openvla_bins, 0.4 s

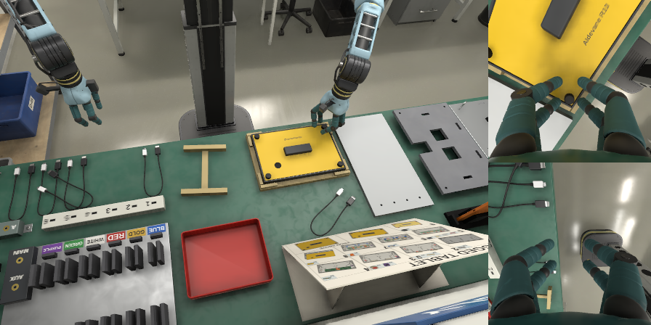R -449 -144 867, -4 50 86, -21 -85 48, 42, tips 19 -30 131, 19 29 131, -19 29 131, -19 -29 131. L 264 -125 989, -20 62 76, -67 -65 35, 20, tips 19 19 131, 19 -18 131, -19 -21 131, -19 20 131. Base. Camera 1631, 5 -51 -86

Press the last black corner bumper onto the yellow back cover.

128 128 128 128 128 128 97 128 128 128 128 128 128 128 128 128 128 128 128 136 115 112 128 128 128 56 128 130 128 128 127 128 128 128 128 128 129 128 128 128 128
